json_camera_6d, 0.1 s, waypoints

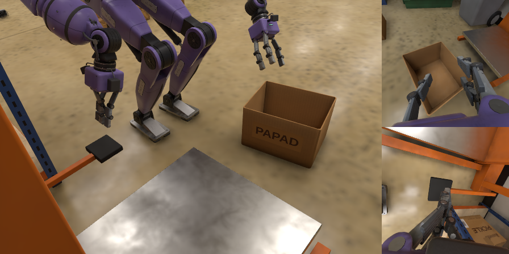R -284 -26 937, -17 90 41, -67 20 -71, 0. L 324 -256 1141, 26 96 -14, -84 15 -52, 70. Camera 873, -7 -78 -62
{"right": {"position": [-0.284, -0.026, 0.937], "rotation": [0.719, 0.394, -0.572, -0.675, 0.200, -0.710], "gripper": 0.000}, "left": {"position": [0.324, -0.256, 1.141], "rotation": [0.482, -0.252, -0.839, -0.838, 0.147, -0.525], "gripper": 0.070}}

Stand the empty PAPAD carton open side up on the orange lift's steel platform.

{"right": {"position": [-0.295, -0.001, 0.955], "rotation": [0.719, 0.392, -0.574, -0.661, 0.126, -0.740], "gripper": 0.000}, "left": {"position": [0.364, -0.242, 1.173], "rotation": [0.574, -0.159, -0.803, -0.745, 0.306, -0.593], "gripper": 0.070}}
